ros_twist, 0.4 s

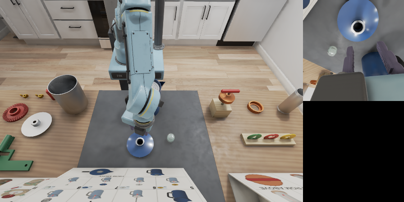R 589 115 98, -1 0 -100, -39 -92 0, 46. Camera 844 136 615, -61 1 -79, 0 100 1

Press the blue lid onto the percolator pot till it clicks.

twist: {linear: {x: 0.036, y: -0.005, z: -0.085}, angular: {x: 0.00, y: 0.00, z: 0.00}}
gripper: {position: 0.046}
